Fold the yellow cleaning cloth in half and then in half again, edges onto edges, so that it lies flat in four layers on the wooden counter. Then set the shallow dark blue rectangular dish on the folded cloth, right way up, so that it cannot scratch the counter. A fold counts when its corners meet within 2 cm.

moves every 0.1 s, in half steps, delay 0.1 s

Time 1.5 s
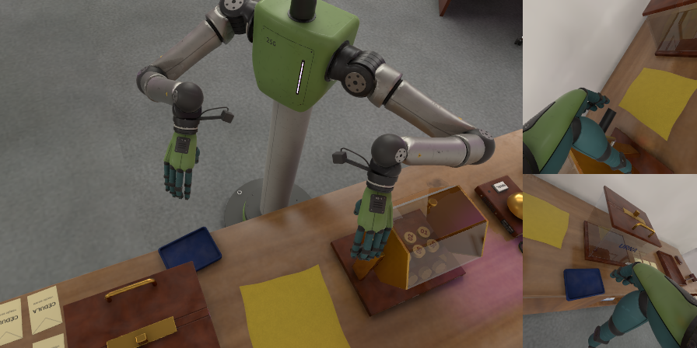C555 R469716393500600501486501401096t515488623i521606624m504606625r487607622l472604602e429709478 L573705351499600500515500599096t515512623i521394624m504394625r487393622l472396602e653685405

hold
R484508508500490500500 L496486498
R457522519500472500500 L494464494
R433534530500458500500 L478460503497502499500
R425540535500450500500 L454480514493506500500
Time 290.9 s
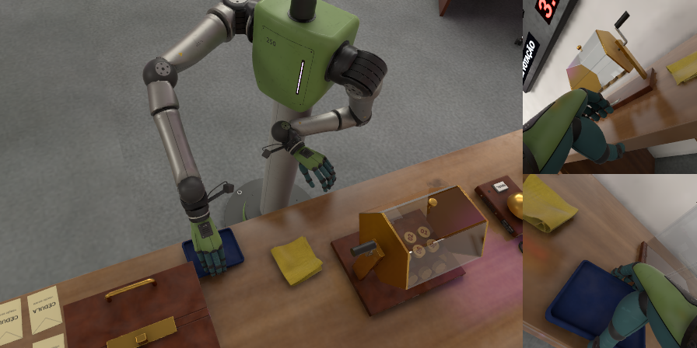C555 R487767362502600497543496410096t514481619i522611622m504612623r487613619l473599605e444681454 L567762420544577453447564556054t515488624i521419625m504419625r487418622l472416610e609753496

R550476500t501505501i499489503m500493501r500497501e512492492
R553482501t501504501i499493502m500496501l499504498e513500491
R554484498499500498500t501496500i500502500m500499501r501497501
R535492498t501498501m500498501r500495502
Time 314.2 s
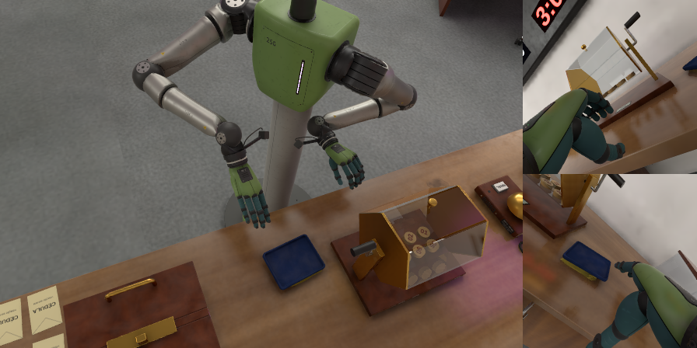C555 R512744391508598485547483413096t516478618i524628612m504631619r485628612l466616594e429699472 L590760423536572441462569561054t515488624i521419625m504419625r487418622l472416610e643731498

Ri500502499
hold
hold
hold
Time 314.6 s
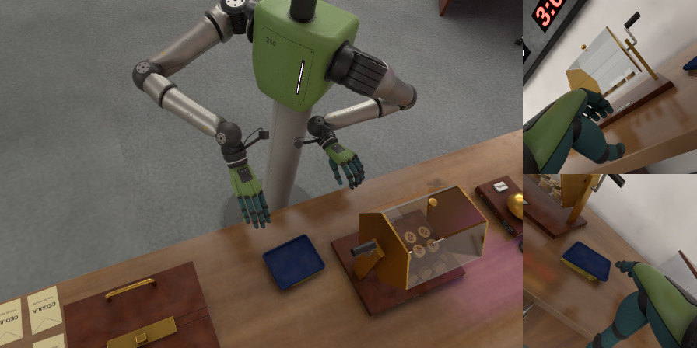C555 R512744391508598485547483413096t516478618i524628612m504631619r485628612l466616594e429699472 L590760423536572441462569561054t515488624i521419625m504419625r487418622l472416610e643731498

Rl500502498
hold
hold
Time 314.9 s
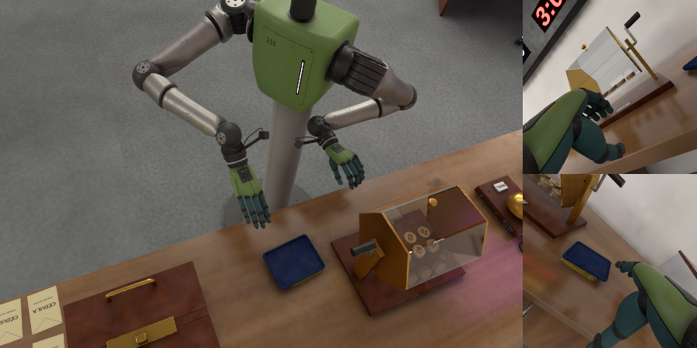C555 R512744391508598485547483413096t516478618i524628612m504631619r485628612l466616594e429699472 L590760423536572441462569561054t515488624i521419625m504419625r487418622l472416610e643731498

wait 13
Rl499502498
hold
hold
Rl499502498
hold
hold
Rl500501499
done
